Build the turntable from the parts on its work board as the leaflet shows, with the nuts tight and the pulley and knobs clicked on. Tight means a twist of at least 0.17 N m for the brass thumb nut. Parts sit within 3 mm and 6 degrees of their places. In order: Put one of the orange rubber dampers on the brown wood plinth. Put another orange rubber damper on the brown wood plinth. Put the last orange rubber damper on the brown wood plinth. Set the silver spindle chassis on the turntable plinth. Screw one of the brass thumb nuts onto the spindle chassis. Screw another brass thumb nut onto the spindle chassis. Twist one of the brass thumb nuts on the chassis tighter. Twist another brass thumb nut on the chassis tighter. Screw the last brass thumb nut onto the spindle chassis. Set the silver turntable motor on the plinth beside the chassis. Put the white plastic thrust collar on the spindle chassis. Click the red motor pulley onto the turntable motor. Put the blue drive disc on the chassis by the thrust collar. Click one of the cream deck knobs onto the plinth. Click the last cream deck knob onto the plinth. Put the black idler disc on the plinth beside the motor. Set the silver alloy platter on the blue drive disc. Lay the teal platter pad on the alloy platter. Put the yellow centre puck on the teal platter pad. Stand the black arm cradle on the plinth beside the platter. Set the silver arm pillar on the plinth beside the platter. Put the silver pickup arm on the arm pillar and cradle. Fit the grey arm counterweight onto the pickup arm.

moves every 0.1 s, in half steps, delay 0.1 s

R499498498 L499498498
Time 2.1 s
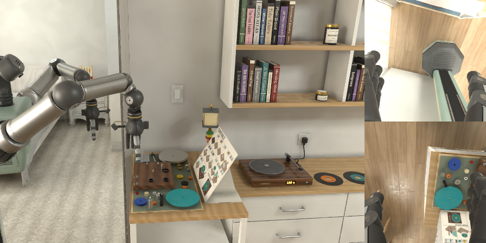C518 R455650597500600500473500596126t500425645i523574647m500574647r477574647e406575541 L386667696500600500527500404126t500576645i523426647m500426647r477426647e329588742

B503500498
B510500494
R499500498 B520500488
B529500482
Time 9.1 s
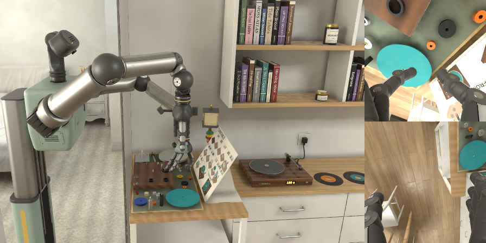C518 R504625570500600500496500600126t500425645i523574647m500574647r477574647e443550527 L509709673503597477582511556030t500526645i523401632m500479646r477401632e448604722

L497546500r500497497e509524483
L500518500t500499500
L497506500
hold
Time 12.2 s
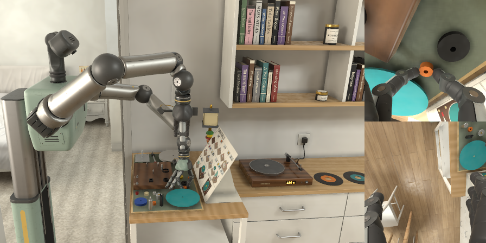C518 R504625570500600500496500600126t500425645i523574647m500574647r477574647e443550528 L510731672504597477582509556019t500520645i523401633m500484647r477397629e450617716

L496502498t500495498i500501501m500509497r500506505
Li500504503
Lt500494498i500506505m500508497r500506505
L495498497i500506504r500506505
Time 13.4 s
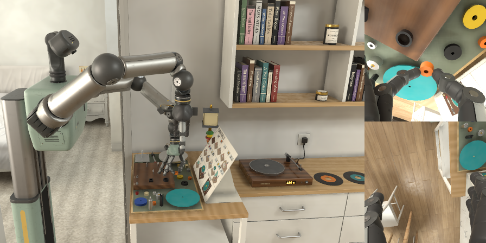C518 R504625570500600500496500600126t500425645i523574647m500574647r477574647e443550527 L495712680504597477584509554016t500520645i523410639m500486646r477414641e441604732

L397500554500508503500r500503502
L402502553501508502500
L414500546500506500500
L432498537
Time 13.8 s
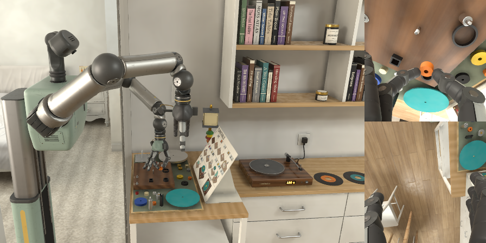C518 R504625570500600500496500600126t500425645i523574647m500574647r477574647e443550528 L474712692503597477586509550016t500519645i523414642m500486646r477417643e424603747

L451498529e462494523
L466498522501502502500r500499499
L483498508
hold
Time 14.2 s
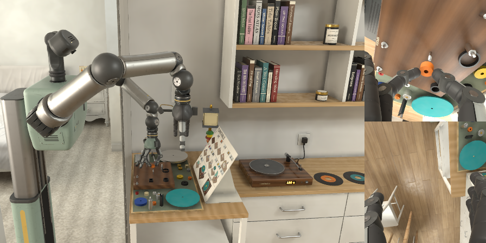C518 R504625570500600500497500600126t500425645i523574647m500574647r477574647e443550528 L465712698502597477587510549016t500519645i523414642m500486646r477417643e413602753

L499498498r500501500
hold
hold
L502504499498500501500
L504510499497500502500
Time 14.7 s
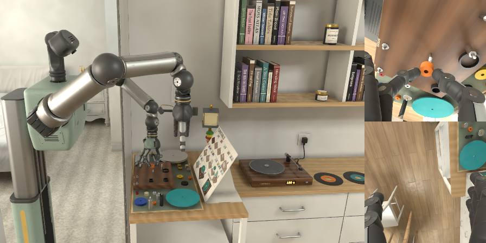C518 R504625570500600500496500600126t500425645i523574647m500574647r477574647e443550528 L465712698502597477587510549016t500519645i523414642m500486646r477418643e412602753

L506512501498500504500
L506510501
L504508499498500501500
L500506497498500501500
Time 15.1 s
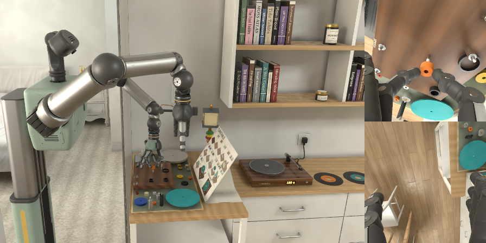C518 R504625570500600500496500600126t500425645i523574647m500574647r477574647e443550528 L466714698500597476586512549016t500519645i523414642m500486646r477418643e415603752

L500502497
L500502497
hold
L499502498
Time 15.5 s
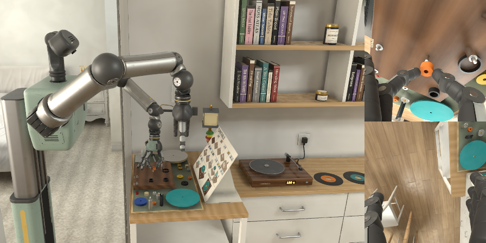C518 R504625570500600500496500600126t500425645i523574647m500574647r477574647e443550528 L467716698499597475586513548016t500519645i523414642m500486646r477418643e416604751

L499502498
L499502498
L497504500
hold
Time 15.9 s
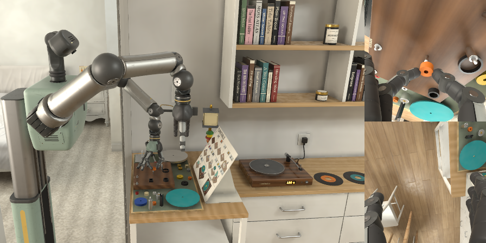C518 R504625570500600500496500600126t500425645i523574647m500574647r477574647e443550528 L467716698499597475586513548016t500519645i523414642m500485646r477418643e416604751

hold
L497498500
L497494500
L497492500
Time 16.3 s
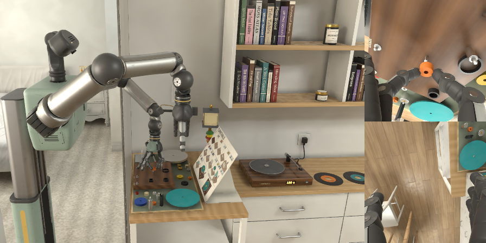C518 R504625570500600500496500600126t500425645i523574647m500574647r477574647e443550528 L467716698499597475586513548016t500519645i523414642m500485646r477418643e416604751

L496490498
hold
hold
hold
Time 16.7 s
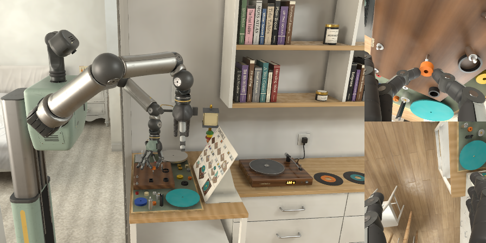C518 R504625570500600500496500600126t500425645i523574647m500574647r477574647e443550528 L466715698499597475586513549016t500519645i523414642m500485646r477418643e416604751

hold
L497500500
hold
L497502500
L499502498
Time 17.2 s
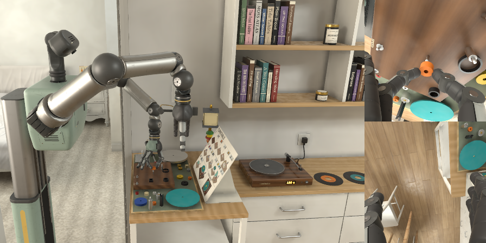C518 R504625570500600500496500600126t500425645i523574647m500574647r477574647e443550528 L466715698499597475586513549016t500519645i523414642m500485646r477418643e416604751

L499502498
L499502498
L497502500
L496504498
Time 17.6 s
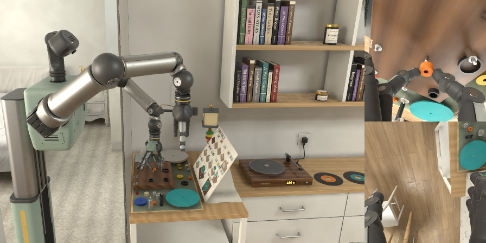C518 R504625570500600500496500600126t500425645i523574647m500574647r477574647e443550528 L467716698499597475586513549016t500519645i523414642m500485646r477418643e416604751

L496504498
L496506498
hold
hold
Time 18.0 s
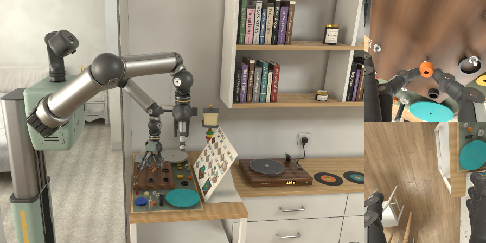C518 R504625570500600500496500600126t500425645i523574647m500574647r477574647e443550528 L467717698499597475586513549016t500519645i523414642m500486646r477418643e416604751

Lm500506498
hold
hold
L494500499
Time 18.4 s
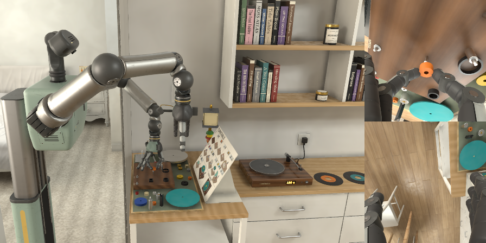C518 R504625570500600500496500600126t500425645i523574647m500574647r477574647e443550528 L467717698499597475586513549016t500519645i523414642m500486645r477418643e416604751

L494496499
L496494498
L497492500
hold
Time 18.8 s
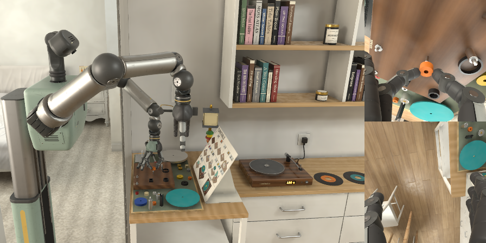C518 R504625570500600500496500600126t500425645i523574647m500574647r477574647e443550528 L466716698499597475586513549016t500519645i523414642m500485646r477418643e416604751

hold
hold
L498500497502500493500
L495500497502500486500
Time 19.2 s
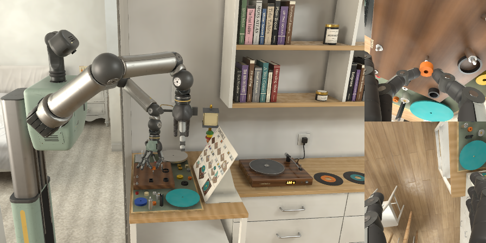C518 R504625570500600500496500600126t500425645i523574647m500574647r477574647e443550528 L467716698500597475586513549016t500519645i523414642m500485646r477418643e415604751

L493500498501500489500
L494500499
L496502498
L499502498
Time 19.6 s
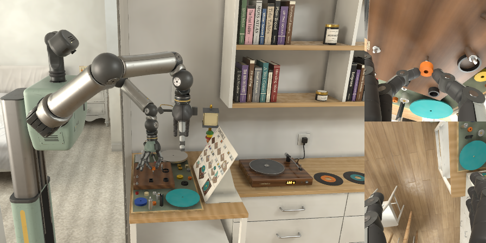C518 R504625570500600500496500600126t500425645i523574647m500574647r477574647e443550528 L466716698506597476587507549016t500519645i523414642m500485646r477418643e412605753

L500502497
hold
R496498498 L499500498
L499500498
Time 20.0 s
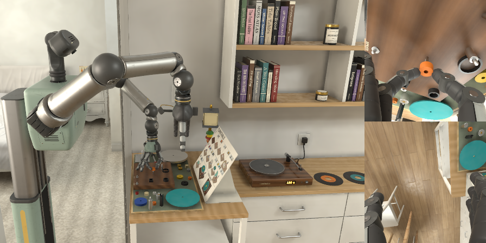C518 R504625570500600500496500600126t500425645i523574647m500574647r477574647e443550528 L466717698505597476587507549016t500519645i523414642m500485646r477418643e412605753

hold
hold
L500504497
L500508497
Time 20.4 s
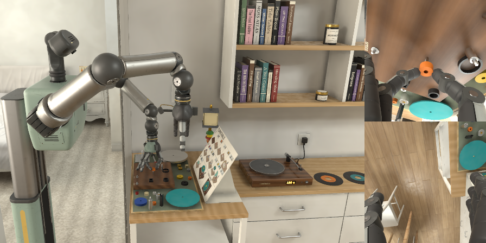C518 R504625570500600500496500600126t500425645i523574647m500574647r477574647e443550528 L466717698505597476587507549016t500519645i523414642m500485646r477418643e413605753

L500512497
L498514497
L496516498
L497514500t500498499i500494496m500505499r500498499
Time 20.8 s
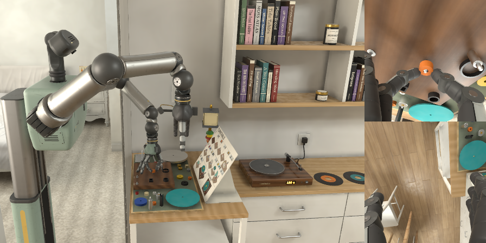C518 R504625570500600500496500600126t500425645i523574647m500574647r477574647e443550528 L466721698505597476587507549015t500518644i523414642m500485646r477418643e414606752

L499508498i500493495m500504500r500495498
L497506500i500492494r500494497e503514498
L498504501i500493495r500495497
L498502501t500499500i500496497m500503499
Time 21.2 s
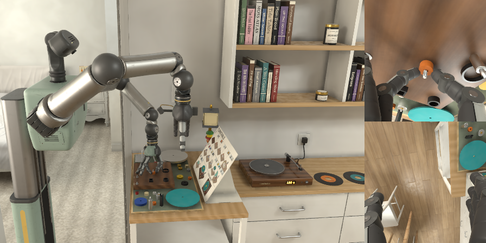C518 R504625570500600500496500600126t500425645i523574647m500574647r477574647e443550528 L466723698505597476587507549015t500518644i523411640m500485647r477413641e414608752

Li500499500m500501499r500501500
Lt500501500i500502502m500500499r500503502
Lm500499500
Lt500502500r500501501
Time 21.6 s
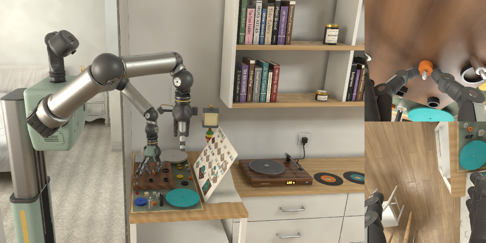C518 R504625570500600500497500600126t500425645i523574647m500574647r477574647e443550528 L466723698505597476587507549017t500518644i523410639m500484647r477413641e414609752

Lm500499500
Lt500504500m500497500
Lt500506500m500495500
Lt500506500m500496500
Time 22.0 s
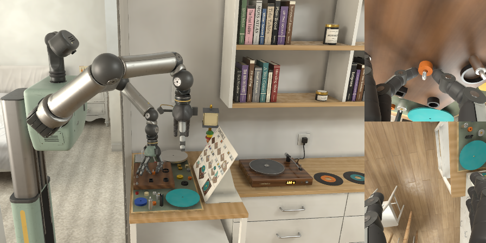C518 R504625570500600500496500600126t500425645i523574647m500574647r477574647e443550528 L466723698505597476587507549021t500520644i523413641m500482647r477414641e414609752

Lt500506500m500498500
hold
hold
Lt500502501
hold
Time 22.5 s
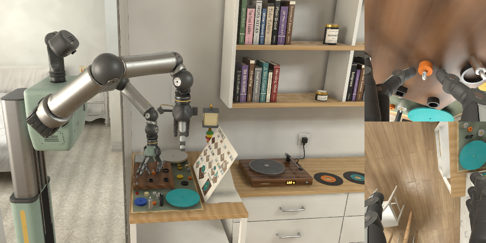C518 R504625570500600500496500600126t500425645i523574647m500574647r477574647e443550528 L466723698506597476587507549029t500526644i523413641m500479647r477414641e414609752

Lt500501501
L499494498t500500501
L506476498
L519454498500498500500t500499500i500494496m500499500r500495497
L554452498504488505500t500498500r500489493
L591462499507476509500t500498500i500489492r500487491
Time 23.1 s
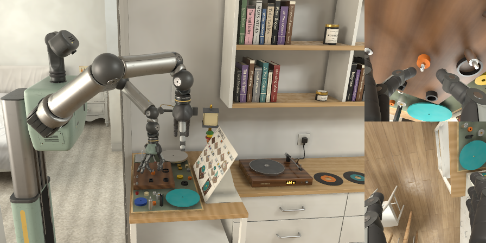C518 R504625570500600500496500600126t500425645i523574647m500574647r477574647e443550528 L468718698506597476587507549029t500526645i523412641m500479647r477413641e413607752

L617478499512466511500i500493495r500490492
L622492499513460513500r500494495e610500420
L620498499516458513500i500496496r500496496e609500403
L617498502517458512500i500495495
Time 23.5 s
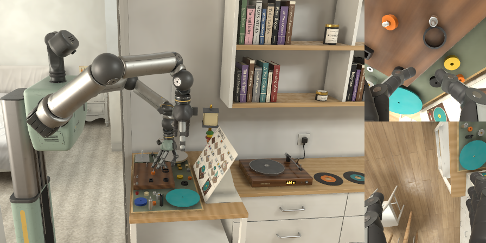C518 R504625570500600500497500600126t500425645i523574647m500574647r477574647e443550528 L491714699502599484572510568028t500524645i523403634m500478647r477401633e432605740

L607504499516464508500
L590514497514472504500i500496497r500496496
L557526498r500496496
L524532501503496500500
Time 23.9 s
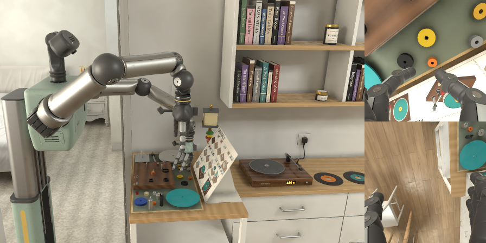C518 R504625570500600500496500600126t500425645i523574647m500574647r477574647e443550528 L515715699498600494551506586028t500524645i523398629m500478647r477401632e451609717

L504522505
hold
hold
hold
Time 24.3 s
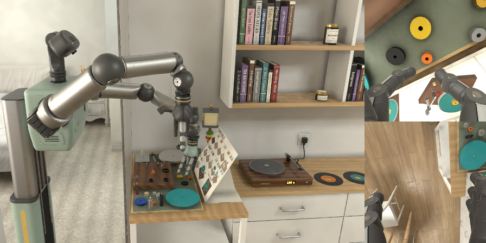C518 R504625570500600500496500600126t500425645i523574647m500574647r477574647e443550527 L518720699497600495549506587028t500524645i523397629m500478647r477401632e454613711

L496516501
L494534502
L494542502
L496538501
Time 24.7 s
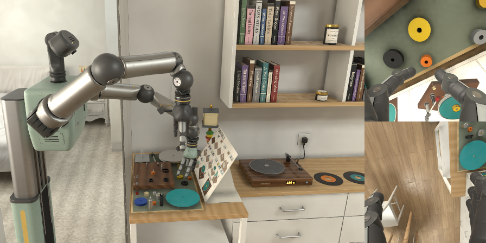C518 R504625570500600500497500600126t500425645i523574647m500574647r477574647e443550528 L518724700497600495549505587028t500524645i523397629m500478647r477401633e454616710

L497528500
L497518500502500499500
L497508500
L496506498
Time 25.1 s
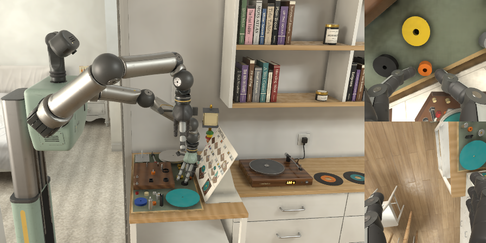C518 R504625570500600500496500600126t500425645i523574647m500574647r477574647e443550528 L518730700497600496549505587028t500524645i523397629m500478647r477401633e454620706

hold
hold
Lt500499501m500503500r500496497
Lt500496501m500506500
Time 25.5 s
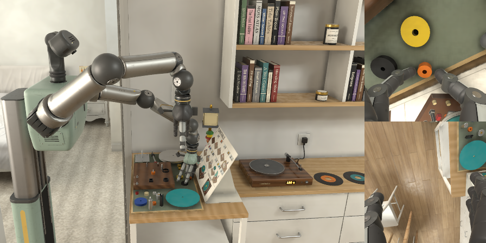C518 R504625570500600500496500600126t500425645i523574647m500574647r477574647e443550528 L518731700498600496549505587028t500524645i523397629m500478647r477401632e454621706

Lt500496500
Lt500494500m500505500
Lt500498499m500502499
Lt500495499i500502501m500507498r500502501
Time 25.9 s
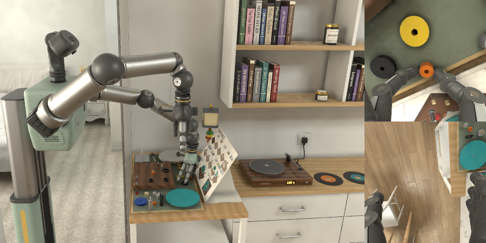C518 R504625570500600500496500600126t500425645i523574647m500574647r477574647e443550528 L518731700498600496549504587019t500521645i523397629m500484647r477398629e454621706

Lt500493498i500505504m500509497r500505505
Li500506505r500506505
L494500499i500506505r500506505
Li500506505r500506505
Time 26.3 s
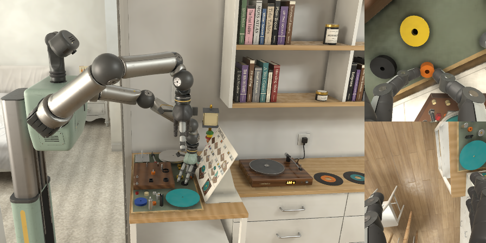C518 R504625570500600500496500600126t500425645i523574647m500574647r477574647e443550528 L518731700498600496549504587016t500520645i523402633m500486646r477403634e454621706

Li500506505r500507505
Lt500495498i500504503m500505498r500504503
Lt500498500i500499499m500502500r500499499
Lt500501500i500496497m500499500r500496497
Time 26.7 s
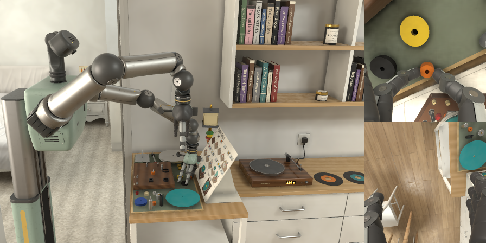C518 R504625570500600500496500600126t500425645i523574647m500574647r477574647e443550528 L518731700498600496549504587016t500520645i523408638m500486646r477409638e454621706

Li500495496r500496497
Lt500502500m500499499
hold
Lt500504500m500497500
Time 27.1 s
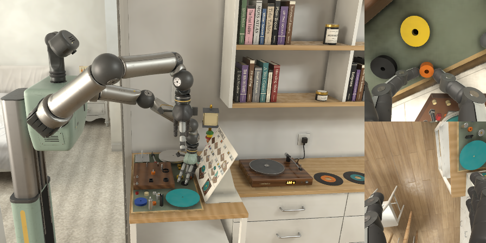C518 R504625570500600500496500600126t500425645i523574647m500574647r477574647e443550528 L518731700498600496549505587019t500521645i523405636m500484646r477405635e454621706

Lt500506500m500496500
Lt500507500m500497500
L497498500t500507501
Lt500506501
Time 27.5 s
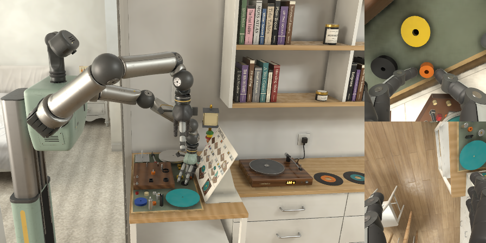C518 R504625570500600500496500600126t500425645i523574647m500574647r477574647e443550528 L518731700498600496549505587025t500524644i523404635m500481646r477405635e454621706

L498498504t500505501
L501498507
hold
hold
